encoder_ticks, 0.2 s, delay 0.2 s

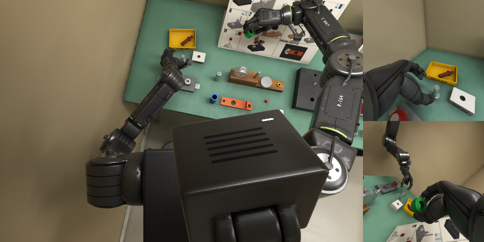R joints 71 36 -101 40 -12 77 67, 576 -207 196, 0 50 -86, 1 86 50, 28, tips 14 17 105, 20 59 105, 5 57 105, -9 36 47, -18 35 43. L joints 12 16 -41 98 -17 -63 101, 525 69 89, 37 -43 -82, -76 -65 0, 47, tips 13 -9 104, 20 -69 105, 5 -69 106, -8 -34 56, -18 -33 48. Torso joints 905. Base. Camera 119 62 1004, 15 0 -99, -2 -100 0
2860,2461,898,2508,1913,2919,2814,28,14,17,105,20,59,105,5,57,105,-9,36,47,-18,35,43,2180,2230,1584,3163,1850,1333,3202,47,13,-9,104,20,-69,105,5,-69,106,-8,-34,56,-18,-33,48,905,0,0,2048

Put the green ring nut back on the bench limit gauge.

2860,2461,898,2508,1913,2918,2813,13,16,32,101,19,49,103,5,54,104,-8,35,48,-18,35,43,2182,2217,1580,3130,1837,1354,3212,38,13,-14,104,20,-64,105,5,-64,105,-9,-34,55,-18,-33,50,905,0,0,2048
